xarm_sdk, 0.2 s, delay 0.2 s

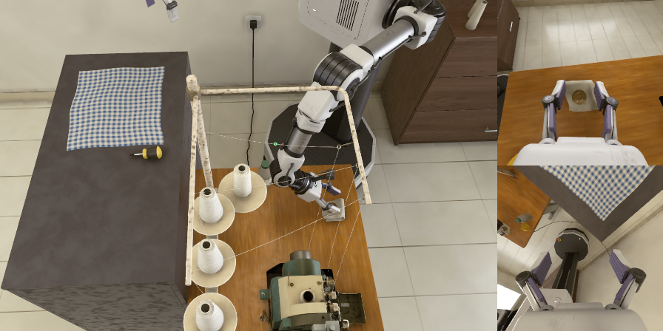R 584 -277 469, 0 9 -100, -5 -99 -9, 96. L 517 348 66, -45 65 -61, 82 57 0, 51. Camera 1110 535 1196, -38 -36 -85, -68 73 0
right.set_servo_cartesian([584.4, -276.9, 468.6, -175.0, 0.4, -2.7])
right.set_gripper_position(850)
left.set_servo_cartesian([517.4, 348.1, 66.1, 179.9, -52.1, 125.0])
left.set_gripper_position(449)

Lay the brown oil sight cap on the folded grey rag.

right.set_servo_cartesian([584.3, -277.0, 468.7, -175.0, 0.4, -2.7])
left.set_servo_cartesian([506.5, 363.9, 133.4, 179.8, -52.0, 125.2])
left.set_gripper_position(623)
